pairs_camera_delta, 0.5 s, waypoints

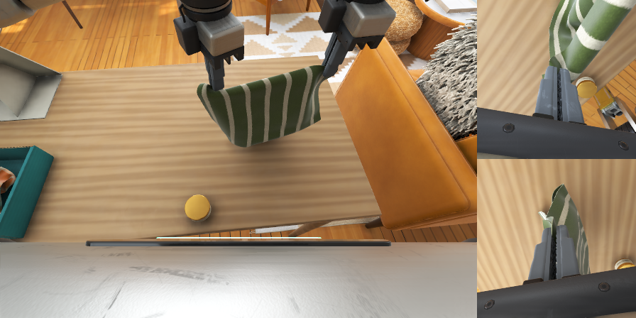R 171 -173 392, 0 46 89, 15 88 -46, 3. L -40 -141 376, 0 45 89, 51 77 -39, 2. Base. Head 0 63. Camera 521, 0 -45 -89

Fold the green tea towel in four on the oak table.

R: position x=-6 y=-8 z=-29 rotation rx=+0.0 ry=+0.2 rz=+0.4 grip=+2 | L: position x=-8 y=-11 z=-27 rotation rx=+0.1 ry=+7.5 rz=+15.5 grip=-2 | base forward=+0 left=+0 turn_left=+0.0 | head pan=+0.1 tilt=+0.0
